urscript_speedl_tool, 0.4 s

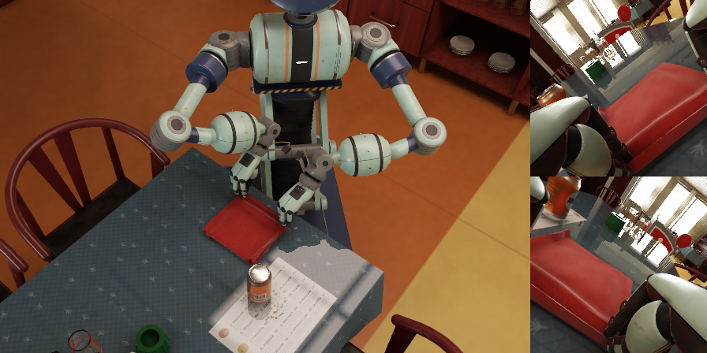R -55 1364 1048, -11 99 -13, -62 -17 -76, 0, tips 16 40 125, 25 51 126, 6 50 125, -10 43 56. L 71 1362 941, -12 98 -14, 69 19 70, 0, tips 14 -38 126, 23 -50 125, 2 -47 125, -10 -43 56. Camera 1384, 1 78 63, 100 -1 0

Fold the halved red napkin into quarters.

speedl(in_tool([0.002, -0.014, -0.004, 0.21, 0.01, 0.00]), a=5) # right
rq_move(208) # right
set_thumb([-0.006, -0.079, 0.021]) # right
set_index([0.007, 0.059, 0.010]) # right
set_middle([0.003, 0.057, 0.012]) # right
set_ring([0.000, -0.005, 0.024]) # right
speedl(in_tool([0.002, 0.015, -0.004, -0.21, 0.00, 0.00]), a=5) # left
rq_move(209) # left
set_thumb([-0.005, 0.083, 0.019]) # left
set_index([0.006, -0.057, 0.009]) # left
set_middle([0.002, -0.062, 0.012]) # left
set_ring([0.000, 0.004, 0.018]) # left
